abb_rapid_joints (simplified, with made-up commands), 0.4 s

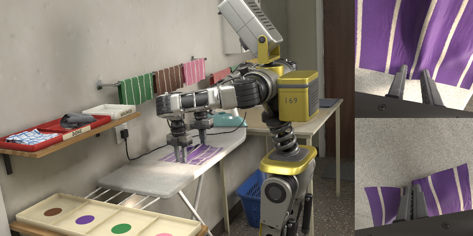R joints 87 36 -110 91 88 -69 -35, 467 -172 910, -1 -1 -100, -100 -1 1, 2. L joints 83 15 -108 80 87 -69 -23, 465 41 893, 0 0 -100, -100 -1 0, 25. Torso joints 490. Base. Camera -519 1482 1513, 55 -80 -24, -84 -54 -10
T_ROB_R: MoveAbsJ [87.3,35.8,-109.8,90.5,87.8,-69.2,-35.2], v10, fine, tool0;
T_ROB_R: g_MoveTo 1.8;
T_ROB_L: MoveAbsJ [83.4,14.9,-108.2,79.9,86.9,-69.3,-23.0], v10, fine, tool0;
T_ROB_L: g_MoveTo 24.6;
Set_torso [490.0];
Set_base [0.0,0.0,0.0];

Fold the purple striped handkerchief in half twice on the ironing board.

T_ROB_R: MoveAbsJ [87.3,35.7,-109.8,90.4,87.8,-69.3,-35.2], v10, fine, tool0;
T_ROB_R: g_MoveTo 4.4;
T_ROB_L: MoveAbsJ [83.0,14.9,-108.2,79.5,87.1,-69.2,-23.5], v10, fine, tool0;
T_ROB_L: g_MoveTo 19.6;
Set_base [0.2,0.0,0.0];
